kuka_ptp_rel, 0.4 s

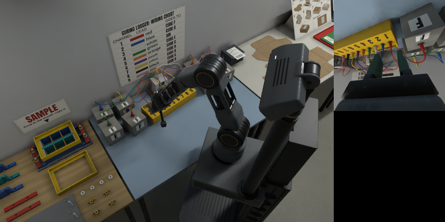R joints 8 19 129 -67 18 96, 472 -109 171, 37 -33 -87, 67 75 0, 37. Torso joints 549. Base. Camera 79 667 1242, 24 -57 -78, -94 -34 -4

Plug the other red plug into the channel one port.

PTP_REL {A1 -2.78, A2 -8.17, A3 3.78, A4 10.15, A5 3.57, A6 -8.44}
GRIP(69.7)
